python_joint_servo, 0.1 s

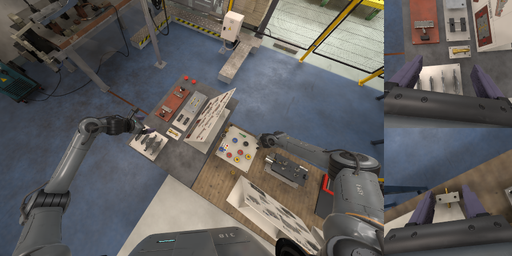R joints 48 54 -103 68 -25 -30 -27, 436 -531 18, 27 -35 -90, -79 -61 0, 54. L joints 24 45 -28 99 -66 -25 -127, 524 229 249, 37 -41 -84, -77 -64 -3, 94. Torso joints 682. Camera 216 -4 931, 36 -3 -93, -8 -100 0
right.servo_j([0.833, 0.940, -1.805, 1.180, -0.438, -0.516, -0.475])
right.gripper.move(0.054)
left.servo_j([0.413, 0.780, -0.480, 1.725, -1.145, -0.440, -2.223])
left.gripper.move(0.094)
torso.move(0.682)

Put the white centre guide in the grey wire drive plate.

right.gripper.move(0.014)
